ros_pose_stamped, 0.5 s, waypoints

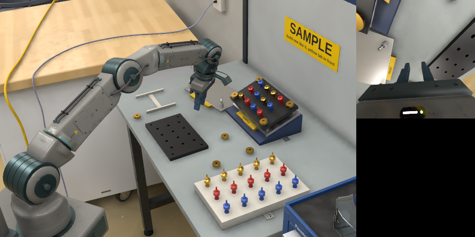R 723 -183 857, 1 21 -98, -100 4 0, 30. Base. Camera -619 -816 1782, 73 40 -55, 43 -90 -7
pose: {position: {x: 0.7234, y: -0.1826, z: 0.8567}, orientation: {x: -0.689, y: 0.717, z: 0.072, w: 0.075}}
gripper: {position: 0.0302}
base: {forward: 0.0000, left: 0.0000, turn_left: 0.000}

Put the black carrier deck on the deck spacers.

pose: {position: {x: 0.7241, y: -0.1832, z: 0.8558}, orientation: {x: -0.689, y: 0.718, z: 0.073, w: 0.075}}
base: {forward: -0.0730, left: -0.0003, turn_left: 0.012}
